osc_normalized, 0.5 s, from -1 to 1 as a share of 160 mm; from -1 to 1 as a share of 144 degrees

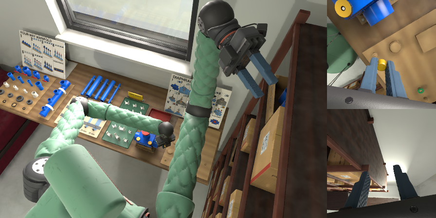R 424 -306 1091, -63 -76 -13, 4 -20 98, 40. L 596 -2 137, -1 0 -100, 77 -63 -1, 15. Base. Camera 46 -250 1482, 49 23 -84, 44 -90 1

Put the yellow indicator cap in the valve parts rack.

[-0.004, -0.002, -0.001, 0.000, 0.000, 0.000, 0.26, -0.101, -0.648, -0.478, 0.000, 0.000, 0.000, 0.85, 0.000, 0.000, 0.000]
